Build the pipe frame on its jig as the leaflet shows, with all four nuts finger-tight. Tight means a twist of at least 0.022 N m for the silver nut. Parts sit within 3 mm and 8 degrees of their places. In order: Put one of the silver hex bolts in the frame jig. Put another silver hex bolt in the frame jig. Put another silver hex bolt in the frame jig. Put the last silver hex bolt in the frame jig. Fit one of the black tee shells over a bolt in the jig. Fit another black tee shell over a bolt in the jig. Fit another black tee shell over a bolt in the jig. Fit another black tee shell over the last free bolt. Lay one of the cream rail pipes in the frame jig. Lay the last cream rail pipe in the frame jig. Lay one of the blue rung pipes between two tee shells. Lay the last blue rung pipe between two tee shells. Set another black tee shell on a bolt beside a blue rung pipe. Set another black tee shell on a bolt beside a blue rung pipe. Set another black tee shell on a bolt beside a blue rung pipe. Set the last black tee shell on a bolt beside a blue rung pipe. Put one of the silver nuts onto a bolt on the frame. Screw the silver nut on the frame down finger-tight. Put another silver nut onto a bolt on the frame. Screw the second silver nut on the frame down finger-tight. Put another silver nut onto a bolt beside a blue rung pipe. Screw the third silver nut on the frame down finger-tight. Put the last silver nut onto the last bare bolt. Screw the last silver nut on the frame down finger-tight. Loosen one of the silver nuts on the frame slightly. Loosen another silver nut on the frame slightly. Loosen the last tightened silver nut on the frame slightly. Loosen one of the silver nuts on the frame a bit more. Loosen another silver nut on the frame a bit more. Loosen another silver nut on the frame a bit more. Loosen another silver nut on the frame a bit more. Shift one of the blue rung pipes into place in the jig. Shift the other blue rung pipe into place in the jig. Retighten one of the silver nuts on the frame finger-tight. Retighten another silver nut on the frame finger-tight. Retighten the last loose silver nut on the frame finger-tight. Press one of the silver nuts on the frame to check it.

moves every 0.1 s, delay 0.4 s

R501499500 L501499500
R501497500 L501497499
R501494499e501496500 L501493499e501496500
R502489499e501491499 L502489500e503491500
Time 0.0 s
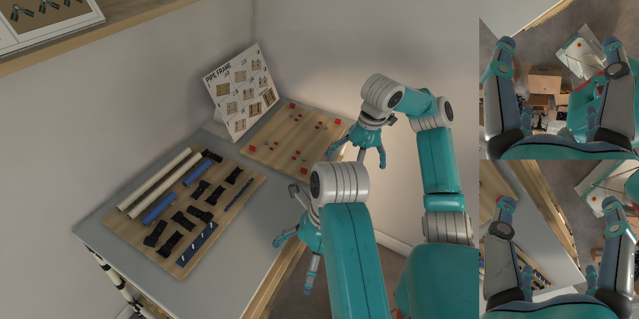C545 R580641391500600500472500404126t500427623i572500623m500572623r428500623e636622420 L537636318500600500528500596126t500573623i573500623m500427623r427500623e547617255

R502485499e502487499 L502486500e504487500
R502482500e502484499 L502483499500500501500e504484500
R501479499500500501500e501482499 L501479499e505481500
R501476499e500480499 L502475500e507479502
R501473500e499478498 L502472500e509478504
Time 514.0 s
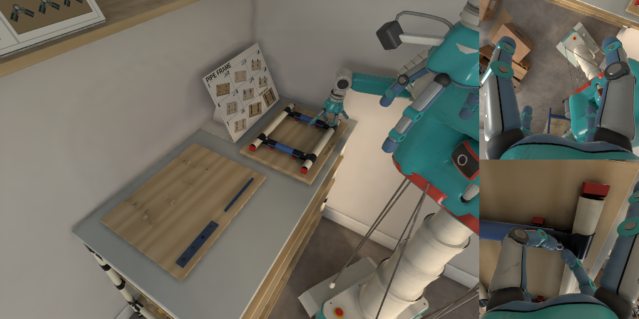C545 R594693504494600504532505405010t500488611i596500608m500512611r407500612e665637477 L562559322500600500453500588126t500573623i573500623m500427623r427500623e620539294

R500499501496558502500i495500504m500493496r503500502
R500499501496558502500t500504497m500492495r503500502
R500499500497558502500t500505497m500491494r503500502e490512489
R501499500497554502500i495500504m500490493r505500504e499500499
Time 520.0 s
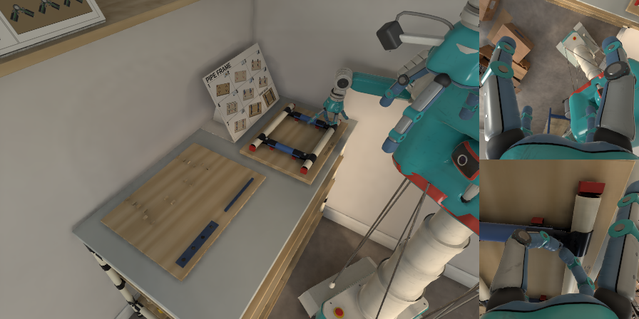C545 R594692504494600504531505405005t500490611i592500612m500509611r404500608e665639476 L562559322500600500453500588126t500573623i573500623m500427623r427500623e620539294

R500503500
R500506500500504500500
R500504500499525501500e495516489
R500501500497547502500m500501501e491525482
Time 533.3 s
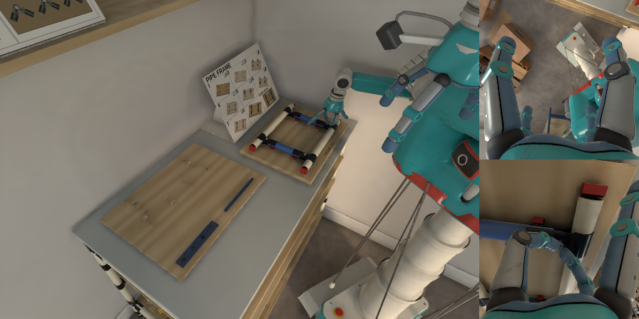C545 R595692504494600504532505405005t500491611i594500611m500509612r404500608e666637477 L562559322500600500453500588126t500573623i573500623m500427623r427500623e620539294

R500505500499525501500
R500502499497547502500t500499500e493523482
R500501499496556502500t500499501
R500501500496558502500e487528478
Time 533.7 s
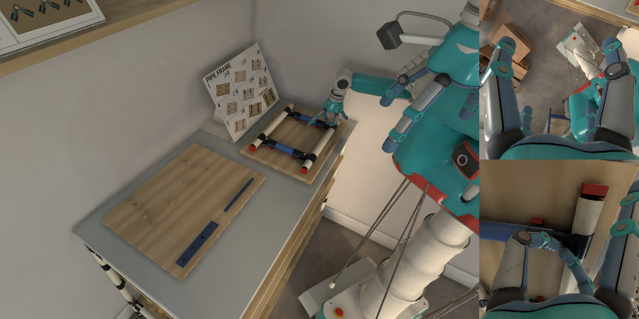C545 R594694504494600504529506405004t500491611i594500611m500509610r404500608e665639476 L562559322500600500453500588126t500573623i573500623m500427623r427500623e620539295

R501501500497559502500t500498502m500502502
R501501499496559502500
R501502499496559502500m500503502e488516486
R500501500497555502500e496506495
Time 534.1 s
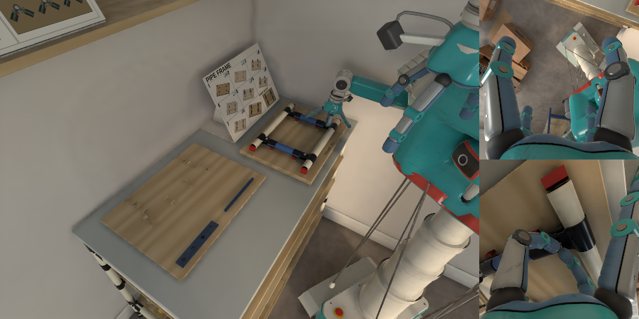C545 R594694504494600504454501411003t500492610i594500611m500508610r404500608e661649468 L562559322500600500453500588126t500573623i573500623m500427623r427500623e620539294

R500497500498534501500m500503503e501498502
R500493500499509500500t500497503e507491509
R500494500501478499500m500501501e514480517
R501496500503454498500t500501500m500499499e517474520
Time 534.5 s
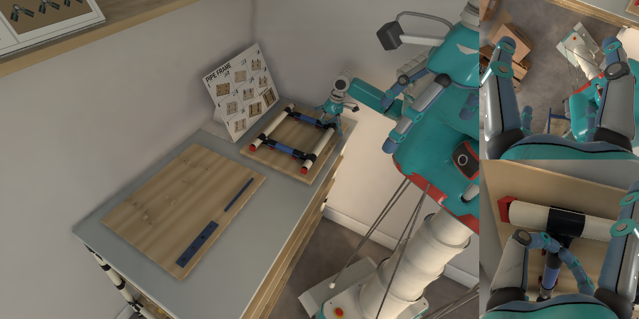C545 R594694504494600504405496468003t500492610i594500611m500508610r404500608e657655463 L562559322500600500453500588126t500573623i573500623m500427623r427500623e620539294

R501497500503444498500t500501499e513478517
R500498500503442498500
R500498500503442498500e510475517
R501498500503442498500e506482512
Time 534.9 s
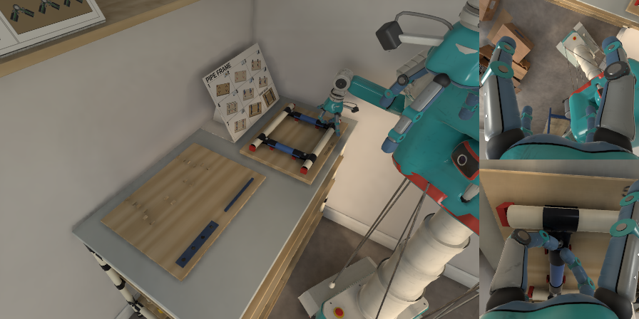C545 R594693504494600504407496463008t500489612i594500611m500511613r404500608e660651467 L562559322500600500453500588126t500573623i573500623m500427623r427500623e620539294

R501499500503442498500e503492505
R500500500503446498500e501496502
R500503500502466499500
R500506501500492500500
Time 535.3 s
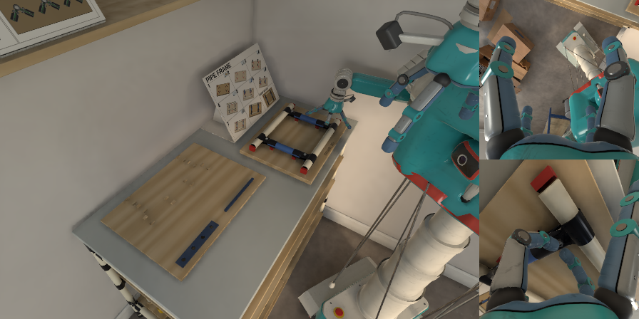C545 R594692504494600504480503402006t500490611i594500611m500510612r404500608e665639476 L562559322500600500453500588126t500573623i573500623m500427623r427500623e620539294

R500504501499523501500e496516490
R500502500497547502500t500500501e492526482
R500501499496558502500
R500501499496559502500t500499502
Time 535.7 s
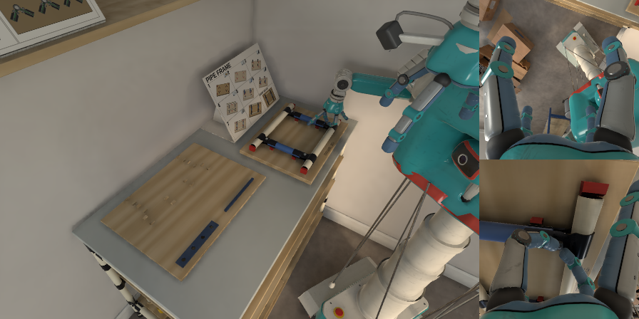C545 R594694504494600504530505405005t500491610i594500611m500510612r404500608e665638477 L562559322500600500453500588126t500573623i573500623m500427623r427500623e620539294

R500501499497559502500
R500501500496560502500m500499499
R500501500496560502500t500498503e485520483
R500501499497555502500e489513488
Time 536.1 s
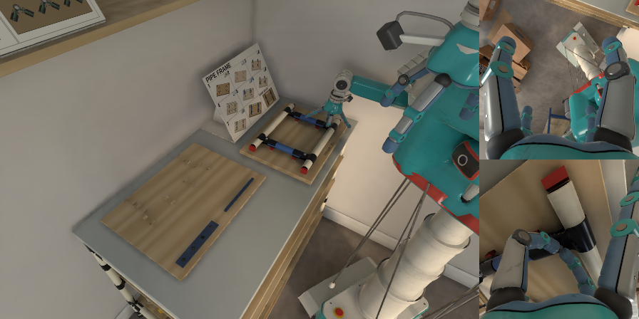C545 R594694504494600504454500411005t500492610i594500611m500510612r404500608e662648469 L562559322500600500453500588126t500573623i573500623m500427623r427500623e620539294

R500497499498535501500m500499499e496504497
R500493500499509500500e505493507
R500494501501478499500t500498503m500499500e514481517
R501496500503454498500t500500499e518474521
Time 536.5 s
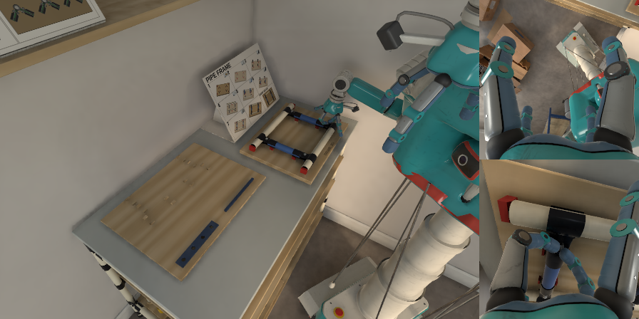C545 R594694504494600504403495477005t500492610i594500611m500510611r404500608e656656462 L562559322500600500453500588126t500573623i573500623m500427623r427500623e620539294

R501497500503444498500m500500501e514478517
R500498500503442498500
R500498500503442498500e510476517
R501498500503442498500
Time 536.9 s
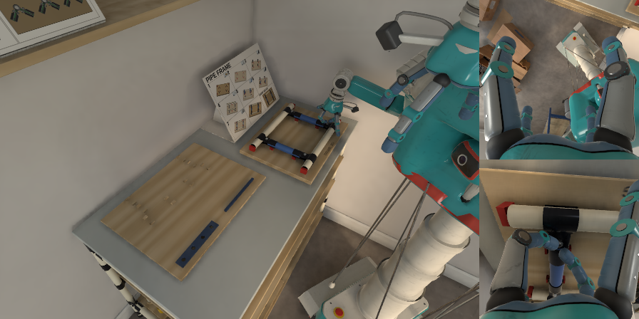C545 R594693504495600504412497453006t500490613i594500611m500509611r404500608e661649469 L562559322500600500453500588126t500573623i573500623m500427623r427500623e620539294

R500499500503442498500e505485510
R500500500503447498500e500500500
R500504500502467499500e498507495
R500506500500492500500e498508494
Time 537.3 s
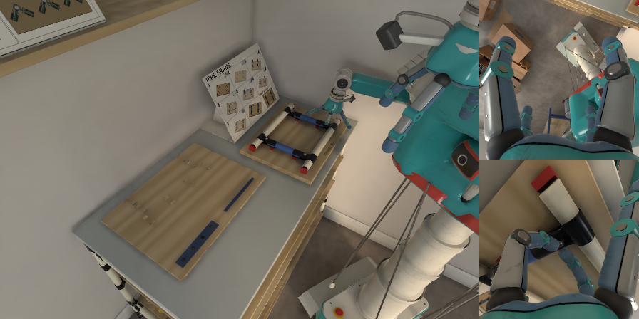C545 R594692504494600504481503402006t500490611i594500611m500509612r404500608e665638476 L562559322500600500453500588126t500573623i573500623m500427623r427500623e620539294

R501504500499523501500e496515489
R501502501497547502500e492523483
R500501500496557502500t500500501
R500501500496559502500m500502502
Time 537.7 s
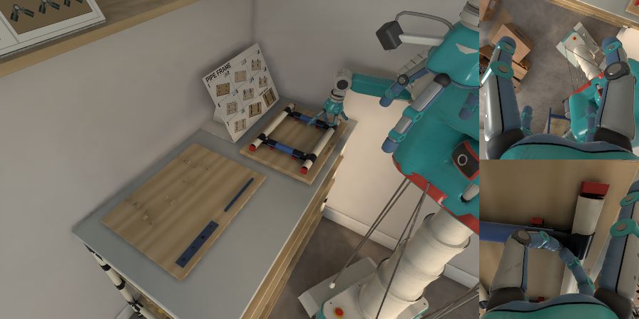C545 R594694504494600504530505405004t500491611i594500611m500508610r404500608e665639475 L562559322500600500453500588126t500573623i573500623m500427623r427500623e620539294

R500501500497560502500m500503502
R501501500497560502500t500499502
R501502500496559502500e488517486
R500501500496555502500t500498503m500503503e496505496
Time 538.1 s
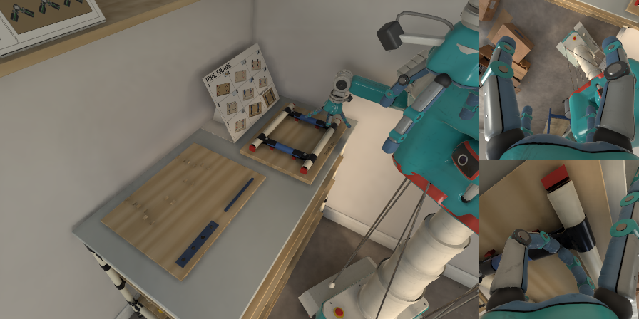C545 R594694504494600504454500411003t500491610i594500611m500508610r404500608e661649468 L562559322500600500453500588126t500573623i573500623m500427623r427500623e620539294

R500497500497535501500
R500493500499509500500t500497503e503495505
R500494500501479499500e510487512
R501495500503454498500t500499500m500499499e515478518
